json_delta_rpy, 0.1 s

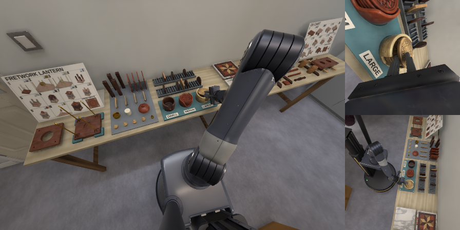R 509 -208 888, 76 10 -64, 63 8 77, 19. Base. Head -12 57. Camera 9 139 1486, 53 -11 -84, -20 -98 0

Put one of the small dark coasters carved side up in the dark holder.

{"arm": {"position": {"x": -6.9, "y": -1.2, "z": 0.3}}}
